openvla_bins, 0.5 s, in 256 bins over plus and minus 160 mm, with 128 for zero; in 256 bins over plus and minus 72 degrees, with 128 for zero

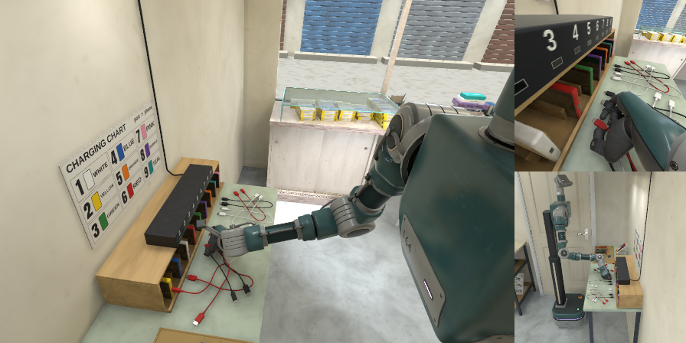R -166 257 951, -55 66 51, 14 -53 84, 8, tips 18 31 107, 18 63 107, 7 44 70, -10 40 63, -21 39 57. Base. Camera 731, 3 -84 -54

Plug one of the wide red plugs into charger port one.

130 124 125 128 128 128 28 128 128 127 128 128 128 128 128 129 128 128 129 128 128 130 128 128 128
